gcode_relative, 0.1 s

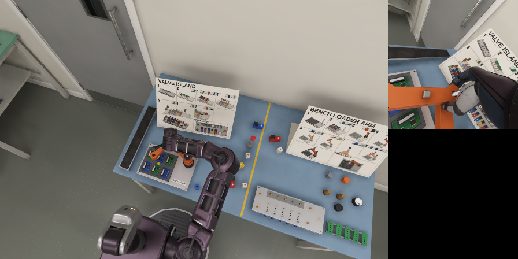R 498 89 960, -5 -2 -100, 88 46 -5, 31, tips 13 16 104, 19 60 105, 5 61 105, -8 36 47, -18 35 43. Base. Camera 118 -193 2076, 38 15 -91, 29 -96 -3

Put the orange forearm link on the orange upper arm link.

G91 G1 X0.0 Y0.0 Z0.0 A0.0 B0.0 C0.0 S17.1
M100 (thumb) -2.5 -18.0 7.1
M100 (index) 1.4 9.6 3.0
M100 (middle) 0.5 8.3 3.0
